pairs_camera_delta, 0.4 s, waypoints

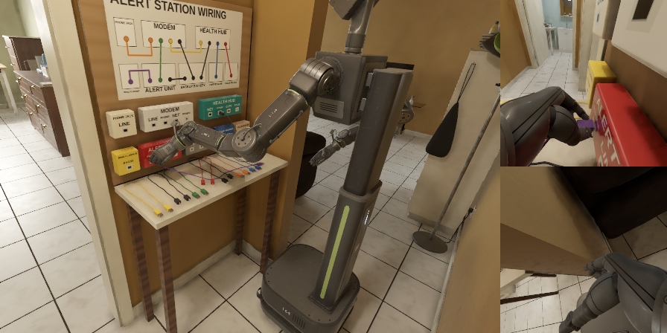R 368 -41 1430, -63 57 -52, -42 31 85, 81, tips 13 -10 103, 18 89 104, 3 89 105, -11 90 102, -24 88 86. L -394 -28 1068, -64 45 63, 47 -42 78, 3, tips 8 -30 104, 13 -51 106, 6 -38 53, -8 -36 47, -18 -35 43. Base. Camera 1386, 7 -90 -44

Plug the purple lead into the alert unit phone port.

R: position x=-1 y=+0 z=+1 rotation rx=+0.1 ry=-0.1 rz=-0.6 | L: position x=-2 y=+0 z=+5 rotation rx=-0.5 ry=+0.5 rz=+0.1 grip=-3 thumb thumb_x=+12 thumb_y=-20 thumb_z=-8 index index_x=+4 index_y=+23 index_z=-10 middle middle_x=+0 middle_y=+0 middle_z=+0 ring ring_x=+0 ring_y=+1 ring_z=+0 little little_x=+0 little_y=+0 little_z=+0 | base forward=+0 left=+0 turn_left=+0.0
